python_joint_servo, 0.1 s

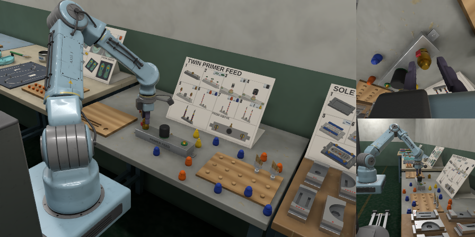R joints -52 49 -60 119 43 58 158, 493 79 82, 0 0 -100, 60 80 0, 40. Torso joints 507. Base. Camera -341 -562 662, 76 45 -47, 54 -84 7
arm.servo_j([-0.914, 0.856, -1.042, 2.071, 0.756, 1.007, 2.763])
arm.gripper.move(0.040)
torso.move(0.507)
base.move(0.000, 0.000, 0.000)

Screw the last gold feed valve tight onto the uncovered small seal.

arm.servo_j([-0.949, 0.852, -1.105, 2.062, 0.718, 1.070, 2.751])
